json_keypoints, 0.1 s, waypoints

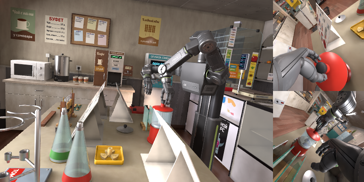R 431 -80 273, 8 20 -98, 26 94 21, 30, tips 13 18 104, 18 61 106, 4 60 105, -10 61 102, -23 62 92. L 438 146 271, 1 -21 -98, 3 -98 21, 43, tips 12 -11 105, 20 -67 106, 6 -67 105, -8 -33 55, -18 -33 50. Base. Camera 1070 1095 508, -41 -90 -17, -91 40 11
{"right": {"points": [421.4, -104.0, 389.9, 425.0, -103.7, 267.4, 437.9, -56.6, 278.1], "thumb": [13.1, 17.7, 104.3], "index": [17.5, 60.7, 105.8], "middle": [3.8, 60.1, 104.8], "ring": [-10.4, 60.9, 102.0], "little": [-23.4, 62.4, 91.7]}, "left": {"points": [436.4, 171.1, 388.2, 438.6, 115.4, 277.3, 436.6, 177.2, 264.3], "thumb": [12.4, -11.4, 104.6], "index": [20.4, -67.1, 105.8], "middle": [5.6, -67.4, 105.2], "ring": [-8.5, -33.5, 55.5], "little": [-18.0, -32.9, 50.2]}, "base": [0.0, 0.0, 0.000]}

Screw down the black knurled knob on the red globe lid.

{"right": {"points": [420.3, -104.7, 389.6, 425.1, -104.3, 267.1, 438.1, -56.4, 278.3], "thumb": [13.0, 17.3, 105.0], "index": [17.5, 60.6, 105.8], "middle": [3.8, 60.1, 104.7], "ring": [-10.3, 61.1, 101.6], "little": [-23.7, 62.4, 91.3]}, "left": {"points": [436.1, 170.5, 387.7, 438.0, 121.4, 275.4, 436.5, 170.2, 265.1], "thumb": [12.5, -20.4, 104.6], "index": [20.4, -58.1, 105.8], "middle": [5.6, -59.4, 105.2], "ring": [-8.5, -33.5, 54.9], "little": [-17.7, -33.0, 49.6]}, "base": [0.1, 0.1, 0.000]}
